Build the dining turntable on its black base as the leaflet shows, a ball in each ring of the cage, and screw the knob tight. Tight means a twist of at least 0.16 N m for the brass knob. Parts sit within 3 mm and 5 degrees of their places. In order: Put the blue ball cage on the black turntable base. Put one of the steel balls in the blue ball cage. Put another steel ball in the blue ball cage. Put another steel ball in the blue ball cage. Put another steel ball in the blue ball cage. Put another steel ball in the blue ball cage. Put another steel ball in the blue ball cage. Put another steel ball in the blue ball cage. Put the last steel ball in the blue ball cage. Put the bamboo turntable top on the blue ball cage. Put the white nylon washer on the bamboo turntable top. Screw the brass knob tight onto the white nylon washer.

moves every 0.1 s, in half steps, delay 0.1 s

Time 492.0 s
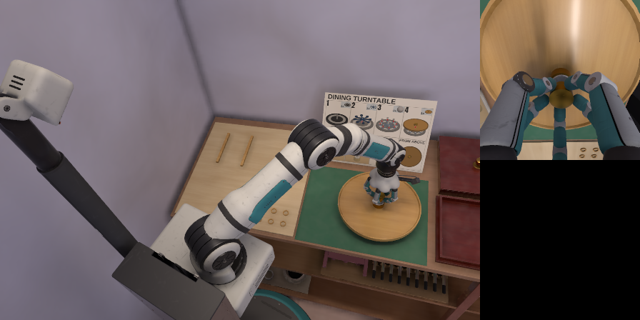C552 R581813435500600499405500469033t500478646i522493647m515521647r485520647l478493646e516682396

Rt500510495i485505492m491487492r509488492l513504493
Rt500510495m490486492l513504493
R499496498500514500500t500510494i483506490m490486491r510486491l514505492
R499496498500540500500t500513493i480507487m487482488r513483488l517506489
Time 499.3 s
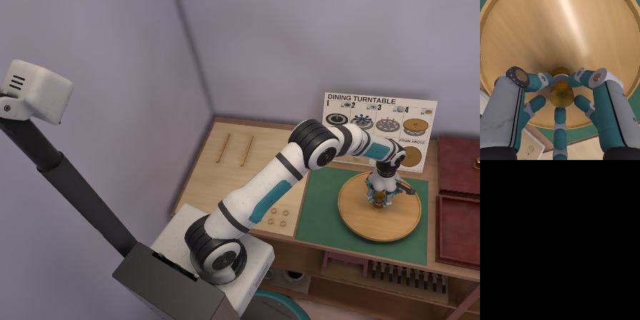C552 R581813436499600500400499498044t500470647i528491646m517524646r483524647l471491646e516682396

R499498498500434500500
R499498498500476500500
hold
hold
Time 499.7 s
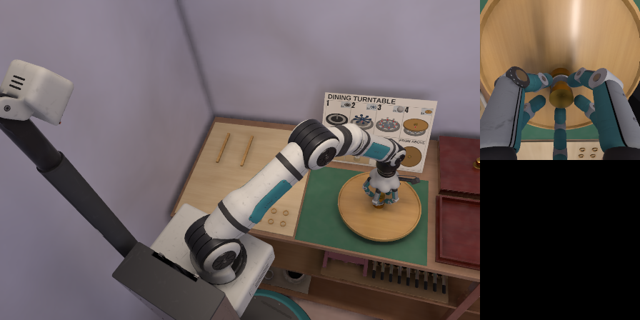C552 R581813435499600499405499468044t500470647i528491646m517524646r483524647l471491646e516683396

R497498499502500499500t500501500i499500500m499500500r501499500l501500500
Rt500505500i496501500m497497500r503496500l504501500
hold
Rt500505500i496501500m498496500r503496500l504502500
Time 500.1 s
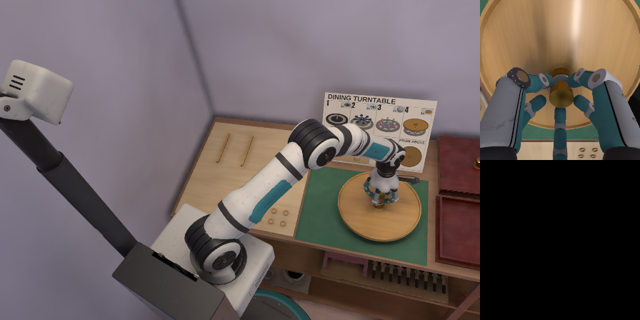C552 R581813436500600500405500468039t500473647i526491646m516523646r484523647l473491646e516682396

Rt500505500i496502500m498496500r503496500l504502500
Ri496501500m501500500l504502500
Rt500505497i493502496m495493496r504493496l507502496
Rt500510494i485505491m489486491r510486490l515504491
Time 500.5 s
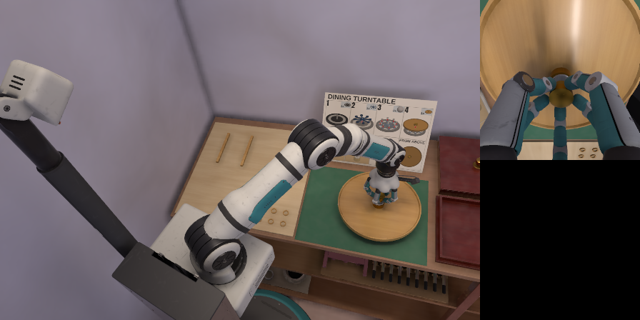C552 R581813435500600500405500468032t500478647i523493647m515521647r486519647l478493646e516682396

R499498498500502500500
R500496500500524500500t500511494i484506491m489485491r510486490l514504492
R500496500500552500500t500514492i480508488m487481487r513482487l518506489
R500498500500578500500t500516491i477509486m485479485r515480485l521506487
